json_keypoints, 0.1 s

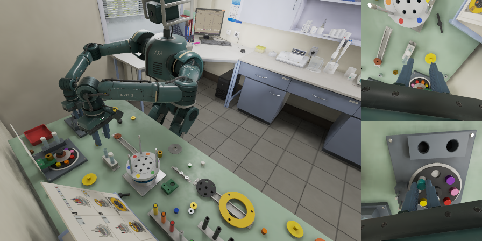R 547 -119 57, 0 1 -100, -94 -34 0, 16. L 538 324 241, 1 1 -100, 91 42 1, 33. Base. Camera 630 855 739, -51 -58 -63, -78 62 7
{"right": {"points": [547.5, -119.8, 177.2, 564.2, -112.6, 57.1, 530.0, -125.1, 57.2]}, "left": {"points": [537.2, 322.8, 361.0, 562.3, 334.9, 241.3, 514.0, 312.3, 240.8]}, "base": [0.0, 0.0, 0.000]}

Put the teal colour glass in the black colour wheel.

{"right": {"points": [546.7, -119.2, 176.2, 561.2, -114.2, 56.2, 532.6, -124.6, 56.2]}, "left": {"points": [536.8, 322.6, 360.7, 562.2, 334.8, 241.0, 513.8, 312.2, 240.4]}, "base": [-0.1, 0.0, 0.000]}
